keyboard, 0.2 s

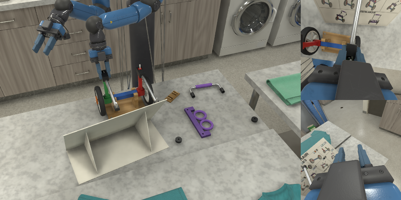R -433 650 992, -30 43 -85, -94 0 33, 40. L -204 814 1041, 13 93 -34, -94 1 -33, 27. Base. Camera 1062, 0 68 73, 100 0 0

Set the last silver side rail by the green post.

L> f3 x13
